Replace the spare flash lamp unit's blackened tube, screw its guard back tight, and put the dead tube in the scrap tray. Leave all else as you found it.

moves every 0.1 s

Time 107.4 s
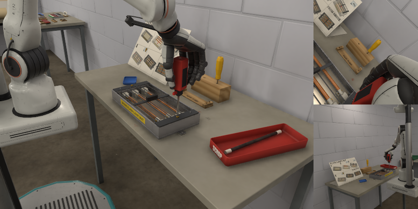C527 R518576451509599494562499579036t526537677i530594678m506593677r482588673l461591655e407480457

R498502500501490501500t508534489m499489496
R499502500500496501500t505533490
hold
Rt503532490i500480494m501491497
Rt502531491
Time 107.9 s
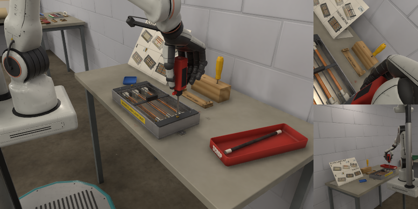C527 R518576452509599495556499583035t528537677i529594678m506592677r482588673l461591655e410481456

R498499500t501531491
R498497500
R499492500t501531491
R500486500500501500500
R503483507500506500500t500530491i499481495m500492497
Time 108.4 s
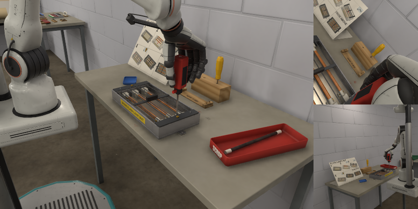C527 R518574451509600495557499582035t527537677i529594678m506592678r482588673l461591655e410481456

R507486517500512500500
R509489524500516500500
R510488527500518499500t499529491
R512489531500518499500
